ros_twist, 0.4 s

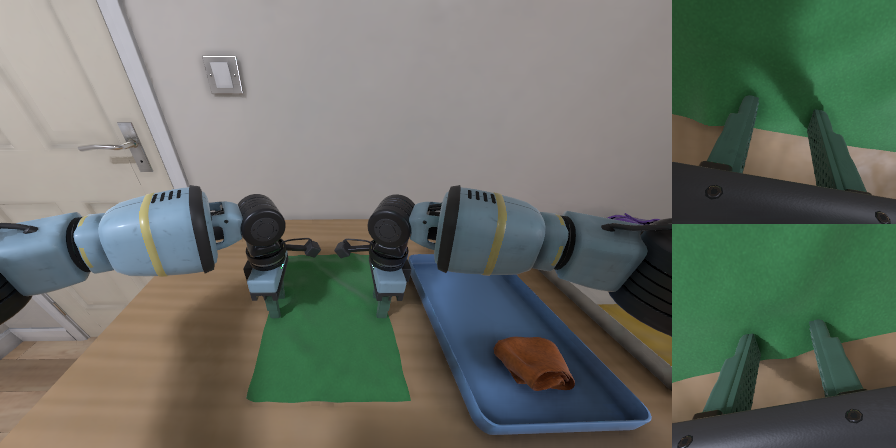R 570 -95 773, 0 0 -100, 100 1 0, 40. L 569 126 774, -1 0 -100, -100 -1 1, 40. Base. Head 0 32. Camera 249 0 1175, 85 0 -53, 0 -100 0

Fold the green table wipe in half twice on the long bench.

right_twist: {linear: {x: 0.000, y: 0.000, z: -0.009}, angular: {x: 0.00, y: 0.00, z: 0.00}}
right_gripper: {position: 0.040}
left_twist: {linear: {x: 0.002, y: 0.000, z: -0.008}, angular: {x: 0.00, y: 0.00, z: 0.00}}
left_gripper: {position: 0.040}
cmd_vel: {linear: {x: 0.000, y: 0.000}, angular: {z: 0.000}}
head: {pan: 0.00, tilt: 0.00}
